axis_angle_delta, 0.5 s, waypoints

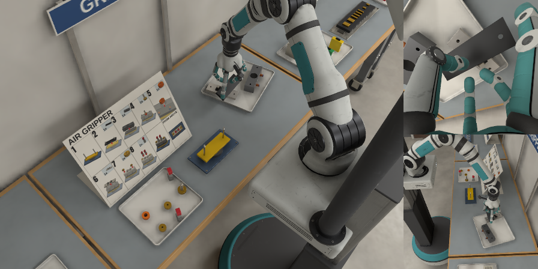R 581 -222 98, 1 0 -100, 99 16 1, 26, tips 0 -18 141, 90 -29 145, 15 17 143, -15 17 143, -90 -29 145. Base. Camera -55 656 1217, 38 -44 -81, -74 -67 1

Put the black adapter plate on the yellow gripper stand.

position: -2.7 4.7 1.0; rotation: -0.15 0.12 -0.98 2.2; gripper: 2.8; thumb: 0.0 -0.1 0.6; index: 2.3 -0.7 -1.6; middle: -0.2 0.0 0.4; ring: 0.2 0.0 0.4; little: -2.3 -0.7 -1.6
base: 0.0 0.0 0.0
